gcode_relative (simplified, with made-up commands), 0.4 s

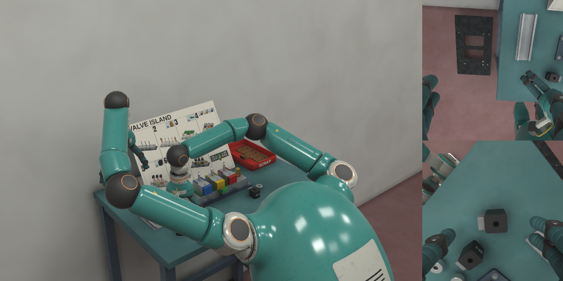R 392 197 65, -1 0 -100, 67 74 0, 90, tips 0 -55 146, 12 53 146, -12 53 147. L 470 346 261, 0 0 -100, 0 -100 0, 126, tips 0 75 145, 12 -74 147, -12 -74 147. Base. Camera -750 920 1007, 72 -54 -44, -61 -79 -3

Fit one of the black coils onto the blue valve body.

T1 G91 G1 X-0.7 Y-0.4 Z-7.8 A-0.3 B0.0 C0.3 S71.6
T1 M100 (thumb) 0.0 11.9 -0.1
T1 M100 (index) 0.0 -12.3 0.0
T1 M100 (middle) 0.0 -12.8 0.2
